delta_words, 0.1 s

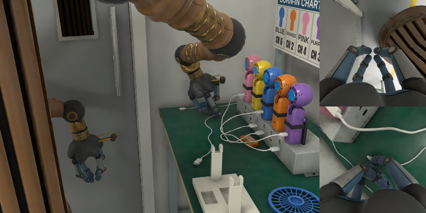R 218 564 1304, 46 89 6, -88 46 -10, 0, tips 0 35 115, 7 1 178, -1 -7 139, -16 2 182. L -276 716 1074, 13 99 9, 82 -6 -57, 16, tips 0 18 179, 18 0 178, 0 -18 179, -17 0 178. Base. Camera 1386, -1 38 93, 100 4 0

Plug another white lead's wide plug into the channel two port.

R left 34 down 3 away 3 tipnear 1 ccw 2 tipleft 3t500499506i504500502m501494491r511494494 L right 0 tipaway 0 close 1t500500500i500500500m500500500r500500500
